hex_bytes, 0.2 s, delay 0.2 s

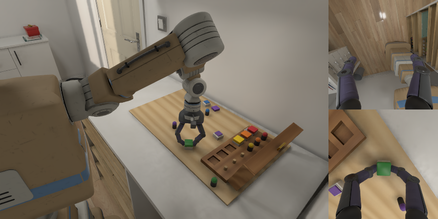R 91 545 542, -3 98 -17, -100 -1 8, 25, tips 0 -20 144, 0 21 145. L -864 328 613, 0 100 0, 92 0 40, 126, tips 0 75 146, 0 -74 147. Base. Camera 577, -1 58 82, 100 1 0

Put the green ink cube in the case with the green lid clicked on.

8187ED74C7FA80381DEB98007E681380082182280281E7FA800800800000800800800800800800800800800
